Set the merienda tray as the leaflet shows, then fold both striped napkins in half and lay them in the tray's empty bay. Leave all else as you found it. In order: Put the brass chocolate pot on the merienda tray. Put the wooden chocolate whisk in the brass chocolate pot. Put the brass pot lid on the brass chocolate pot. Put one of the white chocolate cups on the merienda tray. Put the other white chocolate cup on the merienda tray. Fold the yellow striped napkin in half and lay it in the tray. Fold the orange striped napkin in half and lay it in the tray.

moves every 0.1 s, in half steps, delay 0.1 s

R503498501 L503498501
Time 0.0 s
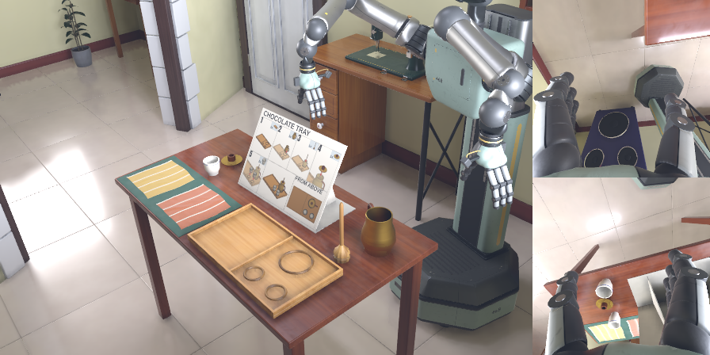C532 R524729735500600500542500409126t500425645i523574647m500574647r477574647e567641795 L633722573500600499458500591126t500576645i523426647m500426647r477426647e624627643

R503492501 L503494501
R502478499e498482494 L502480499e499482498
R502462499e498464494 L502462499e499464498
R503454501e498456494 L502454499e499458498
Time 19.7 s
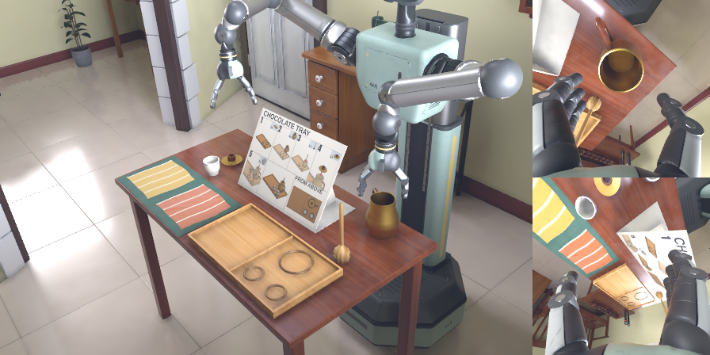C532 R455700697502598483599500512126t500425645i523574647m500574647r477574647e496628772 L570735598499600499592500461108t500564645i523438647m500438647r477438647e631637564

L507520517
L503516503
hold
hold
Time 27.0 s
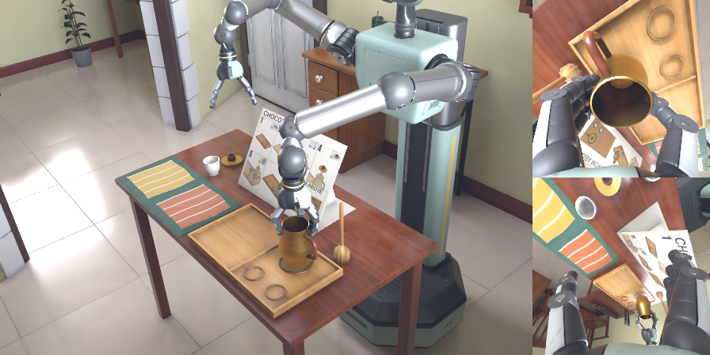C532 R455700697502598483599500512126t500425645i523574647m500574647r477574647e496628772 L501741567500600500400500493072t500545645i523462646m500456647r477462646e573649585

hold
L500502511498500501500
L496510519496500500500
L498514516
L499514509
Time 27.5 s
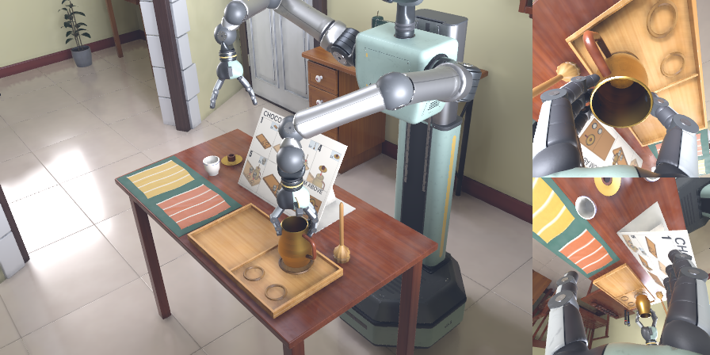C532 R455700697502598483599500512126t500425645i523574647m500574647r477574647e496628772 L500743570500600498400500493072t500545645i523462646m500456647r477462646e572650586

L501514504
L504512500
L504506500
hold
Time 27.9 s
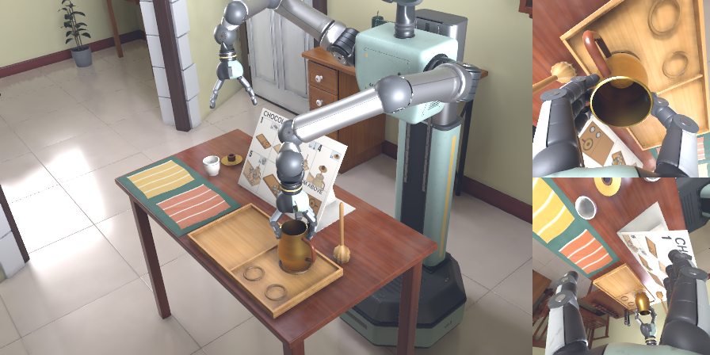C532 R455700697502598483599500512126t500425645i523574647m500574647r477574647e496628772 L500746570500600498400500493072t500545645i523462646m500456647r477462646e572652586

hold
hold
L504502500t500474495i500515498m500517498r500515498
L504502500500500500500t500491500i500505500m500506500r500505500
Lt500501500i500499500m500499500r500499500
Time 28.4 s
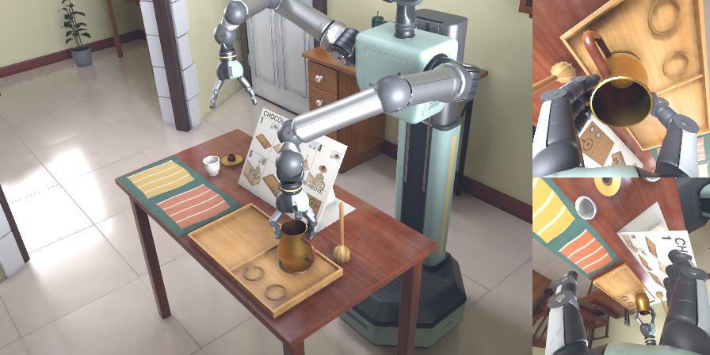C532 R455700697502598483599500512126t500425645i523574647m500574647r477574647e496628772 L500746570500600498400500493072t500546645i523462646m500456646r477462646e571652586

hold
Li500499500m500499500r500499500
Lt500500501i500499500m500499500r500499500
Lt500502500i500497500m500497500r500497500
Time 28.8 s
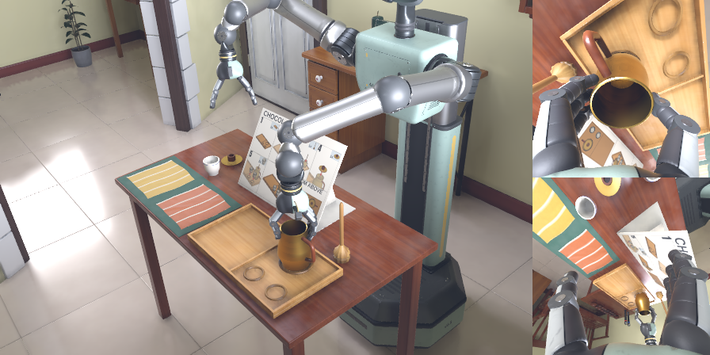C532 R455700697502598483599500512126t500425645i523574647m500574647r477574647e496628772 L500747570501600498400500493076t500548645i523460646m500454646r477460646e571652586

L504498500t500506500i500491500m500494500r500491500
Lt500510499i500487500m500491500r500487500
Lt500509500i500488500m500492500r500488500
Lt500505500m500496500
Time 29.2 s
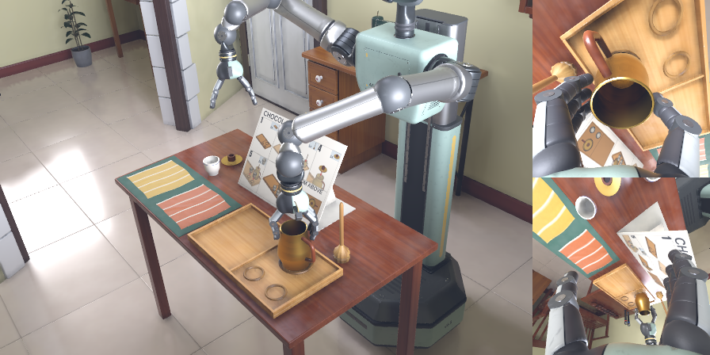C532 R455700697502598483599500512126t500425645i523574647m500574647r477574647e496628772 L500747570501600498400500493090t500555645i523450647m500447647r477450647e571652586

Lt500501500m500499500
hold
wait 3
L504482500
L504466505t500499500m500501500
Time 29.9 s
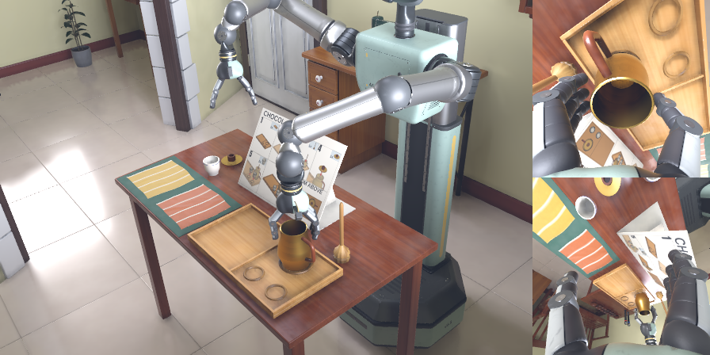C532 R455700697502598483599500512126t500425645i523574647m500574647r477574647e496628772 L500747570501600498400500493094t500557645i523445647m500445647r477445646e571652586

L507454512501498502500
L509448518501492502500t500497500i500502500r500502500
L512452521503482501500t500499500i500501500r500501500
L514458525507472502500t500493500i500504500m500504500r500504500
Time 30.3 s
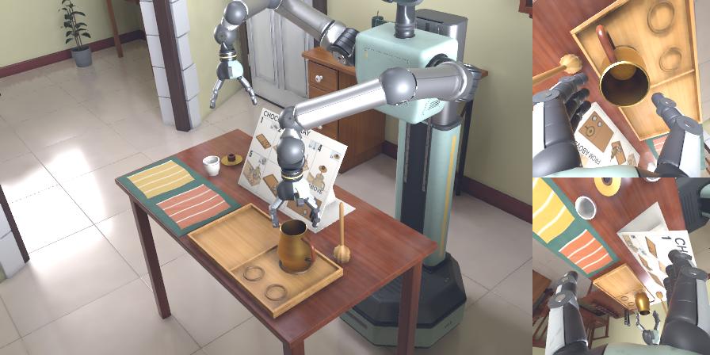C532 R455700697502598482599500512126t500425645i523574647m500574647r477574647e496628772 L501736573500600498401499489092t500555645i523446647m500445647r477446646e574646586

L515460528507468502500t500499500i500501500m500501500r500502500
L519460531507468502500t500497500i500504500m500504500r500505500
L527460530507468502500t500498500i500505500m500505500r500505500e526480485
L535464523507468502500i500505500r500505500e535472484
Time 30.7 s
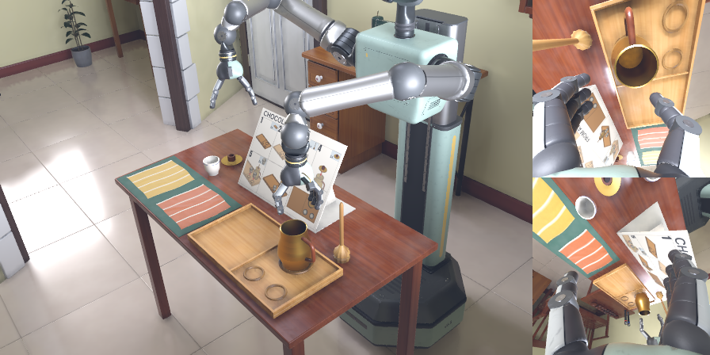C532 R455700697502598483599500512126t500425645i523574647m500574647r477574647e496628772 L504728580498600502406499465086t500552645i523449647m500448647r477450646e579642583

L543470516507468502500t500497500i500505500m500505500r500505500e543478477
L547476505507470502500t500496500i500505500m500505500r500505500e546484474
L545484500505468502500t500493500i500505500m500505500r500505500e547492473
L542490497505468502500t500496500i500505500m500505500r500505500
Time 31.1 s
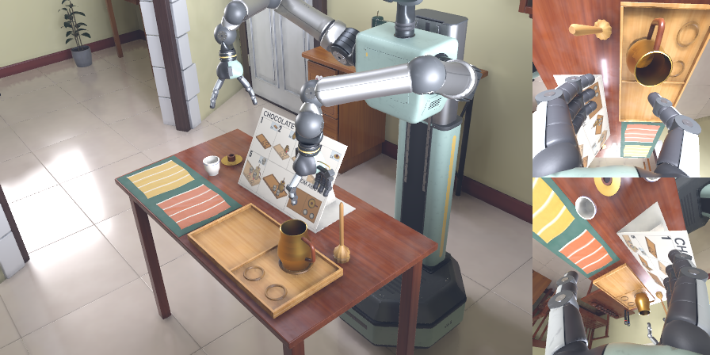C532 R455700697502598482599500512126t500425645i523574647m500574647r477574647e496628772 L513722582495600505417499444077t500549645i523455647m500454647r477456646e590636577

L541490495506468504500t500494500i500505500m500505500r500505500
L542490492504468505500t500497500i500505500m500505500r500505500
L548492490503468503500t500496500i500505500m500505500r500505500e555498476
L549494489505468502500t500495500i500505500m500505500r500505500e555492483
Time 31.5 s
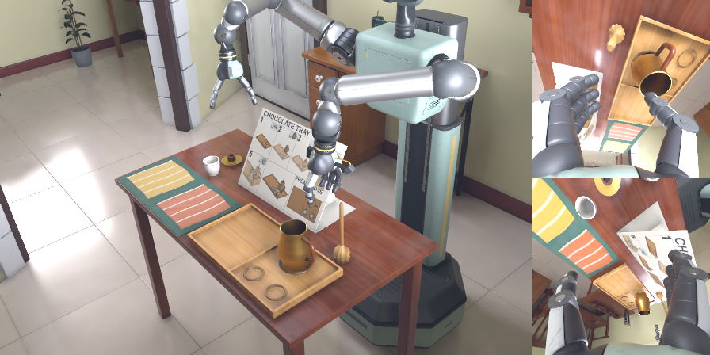C532 R455700697502598483599500512126t500425645i523574647m500574647r477574647e496628772 L522720580490599507434499425066t500544645i523461647m500460647r477461646e602637570

L552494486506468504500t500495500i500505500m500505500r500505500e561500480
L554496483504470505500t500495500i500505500m500505500r500505500
L548496486503474503500t500495500i500505500m500505500r500504500
L539498489503478501500t500495500m500504500
